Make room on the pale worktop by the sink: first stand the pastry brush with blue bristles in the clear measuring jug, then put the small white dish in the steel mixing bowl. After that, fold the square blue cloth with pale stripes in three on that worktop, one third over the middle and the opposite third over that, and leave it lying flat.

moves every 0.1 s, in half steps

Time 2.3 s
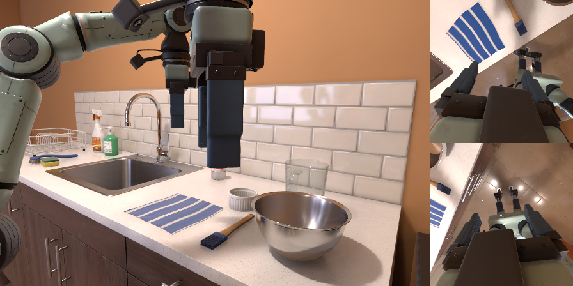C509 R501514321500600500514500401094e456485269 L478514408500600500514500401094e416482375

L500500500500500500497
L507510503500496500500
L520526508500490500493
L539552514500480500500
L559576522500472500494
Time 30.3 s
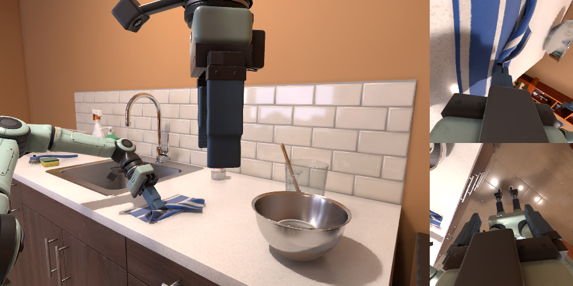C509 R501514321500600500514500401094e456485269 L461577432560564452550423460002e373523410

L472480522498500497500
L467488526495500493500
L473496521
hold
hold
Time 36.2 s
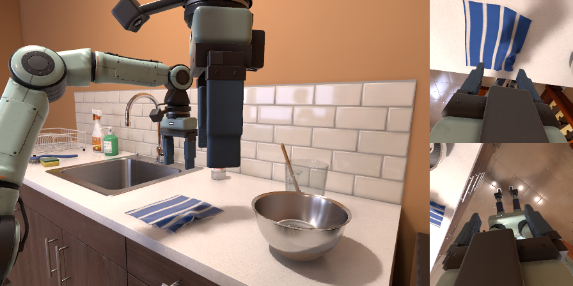C509 R501514321500600500514500401094e456485269 L476543428501600500578500438070e413488387

hold
L500500500
hold
L499508496500500500495
L501522484
L503544469500500500485
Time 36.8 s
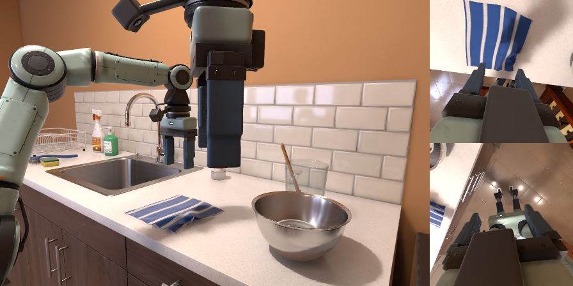C509 R501514321500600500514500401094e456485269 L476544427500600500578500438065e412488387

L506566452
L506582439500500500490
L506592432
L507596429500502500490
L507596429e500500500
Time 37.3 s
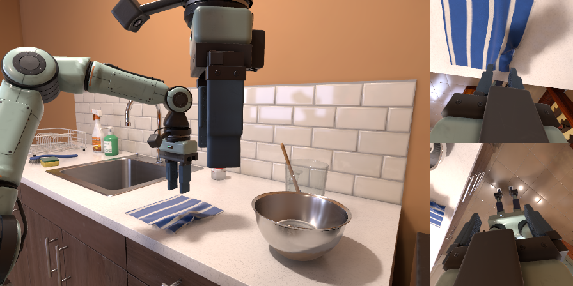C509 R501514321500600500514500401094e456485269 L477559416500600500578500438035e409488388

L507588437500500500495e509498496
L507572447e514498495
L504550463
L502528479
hold
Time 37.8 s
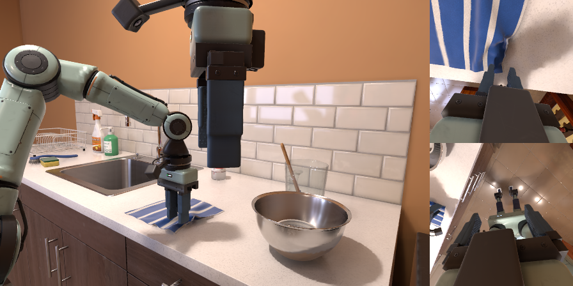C509 R501514321500600500514500401094e456485269 L478573407500600501578500438030e411487387

hold
hold
L500514500
L498528501
L498538501
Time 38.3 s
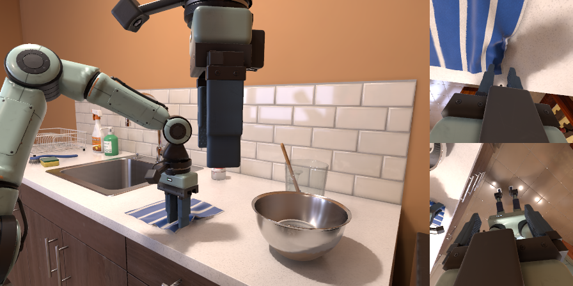C509 R501514321500600500514500401094e456485269 L478575406500600500578500438030e412487386

L498536501500500500492
L497526502
L493514505500500500485
L490506507
L487506509498500501493
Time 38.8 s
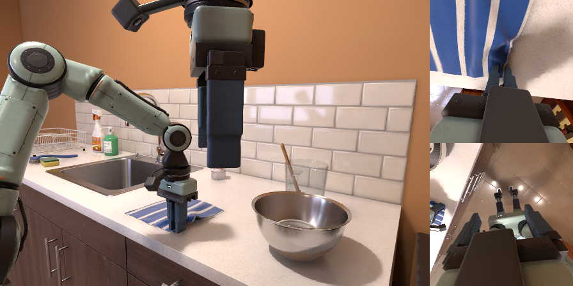C509 R501514321500600500514500401094e456485269 L477579407500600500578500438005e414486385

L485506510500500500493
L485506510
hold
L492506506
hold
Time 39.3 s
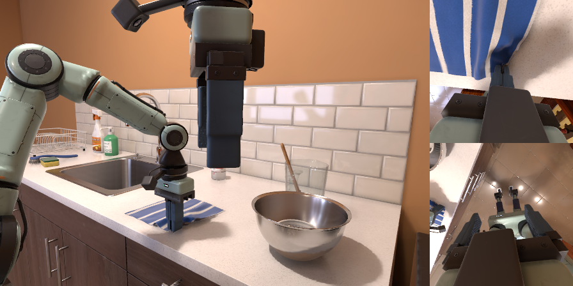C509 R501514321500600500514500401094e456485269 L476579408501600500578500438005e412487386

hold
L494488509494508495500
L492470513486516488500
L490456521481524479495e420538556
L489450527476528476500
L489456530474530474500
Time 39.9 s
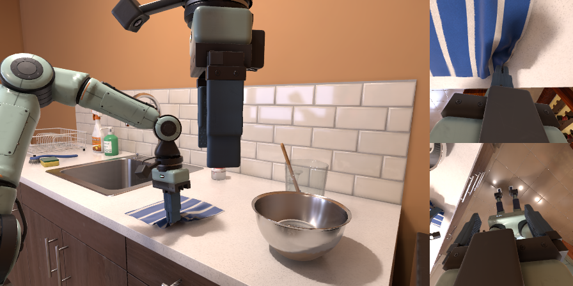C509 R501514321500600500514500401094e456485269 L474574411508599491571488430002e402491393

L487466534472530473500
L485476535469528473500
L485484535467528474500
L484490533464526476500
L481498533464526476500
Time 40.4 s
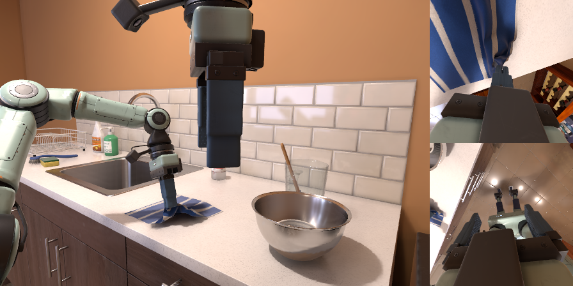C509 R501514321500600500514500401094e456485269 L472568417521592468552461424002e392504405

L478506535461522476500
L474516536461518476500
L466526538461508476500
L458536534463496479500
L450534520474480484500
